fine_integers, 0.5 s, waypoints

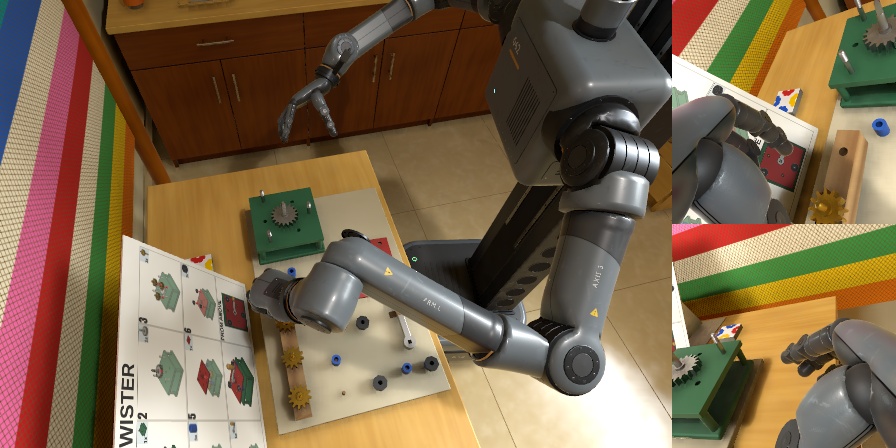R 526 -115 116, -9 80 -60, 100 9 -3, 96, tips 17 -13 122, 29 106 123, 6 107 125, -18 107 121. L 575 334 140, 0 0 -100, -82 58 0, 46, tips 17 -3 124, 27 -87 125, 6 -43 75, -13 -40 66. Base. Camera 508 615 827, -4 -55 -84, -100 4 2
52602,-11490,11560,-15817,-17075,-7611,9600,1687,-1264,12196,2906,10596,12349,560,10688,12460,-1797,10679,12108,57532,33388,13975,14473,-27879,-13,4590,1723,-276,12393,2720,-8692,12549,560,-4340,7478,-1312,-4033,6628,0,0,0

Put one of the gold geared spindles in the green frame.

52604,-11493,11561,-15817,-17073,-7608,9600,1683,-1259,12197,2905,10594,12350,560,10686,12460,-1797,10676,12109,57745,33637,10876,14478,-27896,-3,2029,1648,-1931,12397,2529,-6732,12551,560,-4338,7466,-1332,-4016,6560,8,0,1
